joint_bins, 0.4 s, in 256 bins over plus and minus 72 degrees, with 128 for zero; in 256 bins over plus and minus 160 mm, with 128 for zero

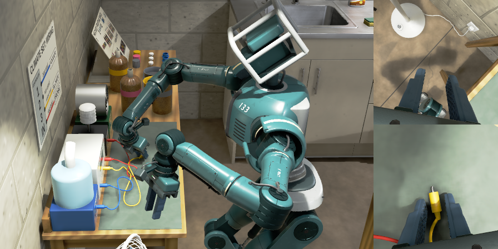R joints 88 27 -115 78 -87 95 -2, 460 -239 16, -30 -40 -87, -80 60 0, 25. L joints 118 79 -99 117 -91 98 -113, 405 384 251, 23 13 -97, 49 -87 0, 30. Torso joints 329. Base. Camera 378 1468 1162, -5 -86 -51, -100 4 2

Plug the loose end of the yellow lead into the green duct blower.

128 128 128 128 128 128 128 1 128 128 128 128 128 128 128 70 128 128 128 128
